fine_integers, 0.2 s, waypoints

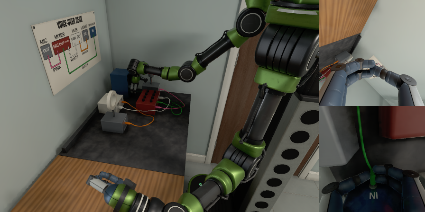R 697 -395 34, 12 0 -99, -1 100 0, 5, tips 0 -11 129, 12 10 130, -12 12 131. L 541 449 226, 84 -51 -20, 46 46 75, 0, tips 0 4 129, 12 -2 130, -12 -3 130. Base. Camera 318 755 688, 14 -83 -54, -98 -18 2
69735,-39544,3359,-144,30192,-21,537,0,-1122,12911,1152,1021,13019,-1152,1230,13060,54074,44866,22631,11653,13481,2409,0,0,431,12884,1152,-220,12976,-1151,-342,13025,0,0,0

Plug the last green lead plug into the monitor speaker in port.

69809,-39523,3474,-144,30477,6,0,0,78,12111,1152,221,12519,-1152,230,12560,54082,44879,22621,11650,13485,2403,0,0,276,12819,1152,-300,13009,-1151,-247,12911,-3,-1,3
